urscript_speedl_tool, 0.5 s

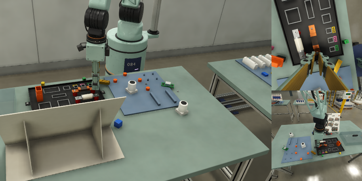R -126 761 1152, 0 100 0, -4 0 100, 13. Base. Camera 1617, 5 56 83, 100 -10 0

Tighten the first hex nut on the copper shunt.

speedl(in_tool([0.008, 0.021, 0.000, 0.00, 0.00, -1.52]), a=5)
rq_move(236)
set_base([0.000, 0.000, 0.000])
